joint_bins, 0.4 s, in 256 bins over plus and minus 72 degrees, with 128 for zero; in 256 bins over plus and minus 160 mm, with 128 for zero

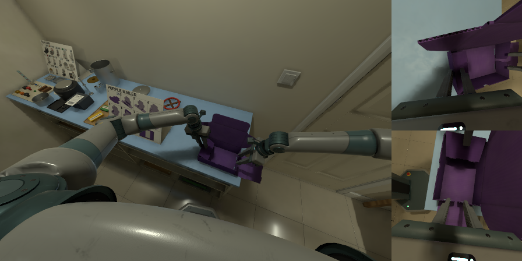R joints 81 46 -122 119 61 -40 3, 471 -165 77, 7 34 -94, 98 -18 1, 41. L joints 50 30 -73 105 63 -79 58, 515 50 76, -2 -28 -96, -18 -94 28, 24. Torso joints 869. Base. Head 12 54. Camera 125 16 765, 57 12 -81, 21 -98 0

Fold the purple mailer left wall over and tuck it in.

128 128 128 128 128 128 128 87 132 118 119 123 119 112 136 21 128 128 128 128 128 128
